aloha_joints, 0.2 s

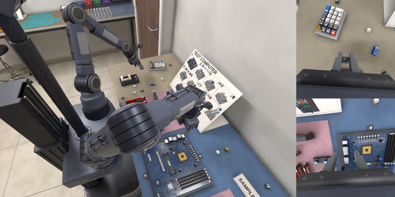R joints 11 26 25 98 -33 66 29, 461 -198 132, 0 0 -100, -2 -100 0, 47. L joints 52 11 22 119 -9 14 -30, 432 396 86, 52 -1 -85, -1 -100 0, 18. Torso joints 505. Base. Camera 189 -512 770, 20 64 -74, 95 -32 -2
[0.904, 0.187, 0.380, 2.084, -0.164, 0.248, -0.518, 0.16, 0.191, 0.456, 0.429, 1.713, -0.580, 1.154, 0.499, 0.42, 0.505, 0.000, 0.000, 0.000]

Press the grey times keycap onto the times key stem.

[1.117, 0.091, 0.531, 2.247, 0.066, 0.188, -0.773, 0.14, 0.191, 0.457, 0.429, 1.712, -0.580, 1.154, 0.500, 0.42, 0.505, 0.000, 0.000, 0.000]
